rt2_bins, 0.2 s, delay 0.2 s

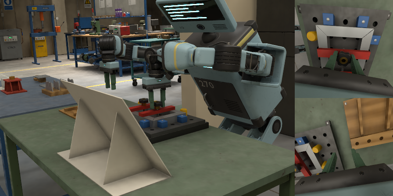R 538 -270 145, 0 0 -100, 1 -100 0, 46. L 497 57 104, 0 0 -100, 99 -16 0, 39. Base. Camera 1335 1242 465, -54 -81 -22, -83 56 -5

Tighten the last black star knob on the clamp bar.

0 128 128 128 128 128 128 149 128 128 128 128 128 90 255 128 128 128
